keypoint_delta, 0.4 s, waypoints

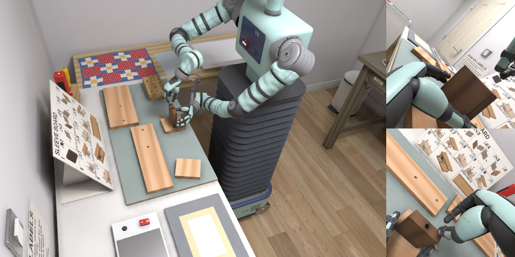R -57 851 1031, 0 100 0, -93 0 -37, 2, tips 13 28 105, 14 50 105, 5 37 61. L -41 934 1018, -93 -7 -37, -37 2 93, 81, tips 13 11 103, 18 -89 104, 4 -89 106. Base. Camera 1867, 3 70 71, 100 -5 0

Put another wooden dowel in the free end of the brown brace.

R468507543511500506489500492t500492500i499508500m500500500 L500501500500498501500498501t501501500i501500500m500500500 B500500500
